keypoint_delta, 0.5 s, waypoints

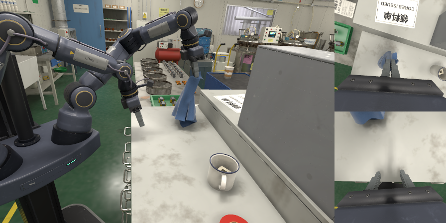R -90 386 705, 30 95 8, 26 0 -97, 55. L 135 199 801, 29 95 11, 37 0 -93, 3. Camera 456, 3 43 90, 100 -6 0

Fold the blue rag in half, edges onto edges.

R482499494573453531582454523 L492464491512497496510497505
